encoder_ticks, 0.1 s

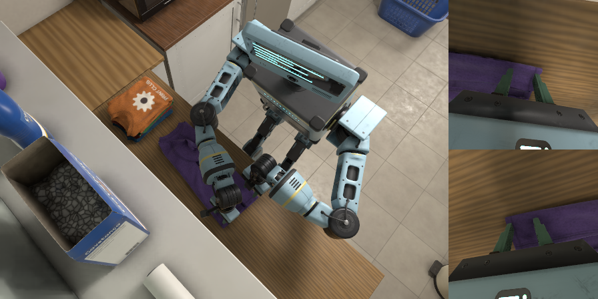R joints 109 -8 -85 58 73 -88 -108, 570 92 937, 18 0 -98, -10 -99 -2, 42. L joints 108 34 -87 125 75 -92 83, 410 107 937, 18 0 -98, 13 99 2, 42. Torso joints 430. Base. Camera 739 241 2134, -29 -26 -92, -69 72 2
3285,1958,1079,2713,2882,1048,820,42,3272,2437,1055,3471,2901,997,2989,42,430,0,0,2048

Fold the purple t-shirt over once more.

3275,1961,1075,2716,2875,1056,822,42,3260,2435,1048,3464,2888,1003,2991,42,430,0,0,2048
